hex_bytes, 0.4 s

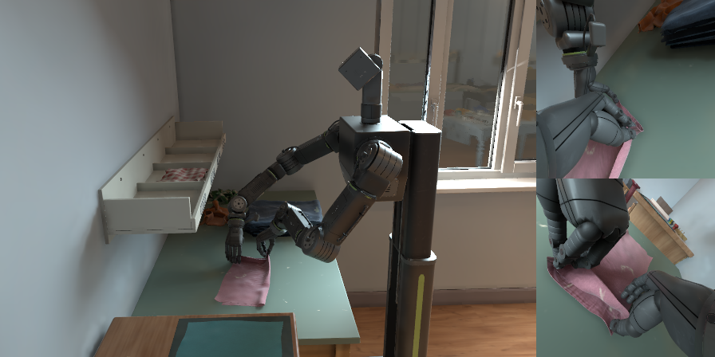R -132 847 1631, 0 100 0, -7 0 -100, 36, tips 13 15 105, 18 64 105, 3 63 105, -10 64 102, -23 66 92. L -26 828 1634, 0 100 0, 94 0 -33, 0, tips 13 -33 105, 19 -43 106, 4 -41 105, -11 -38 102, -23 -40 92. Base. Camera 867, -1 31 95, 100 2 0

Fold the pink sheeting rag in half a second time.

84679278A6CD7FE8A18D98008008008008008008008008008008008008008008007FB7FA7DC800800800FFF800800800800800800800800800800800800800800800800800800
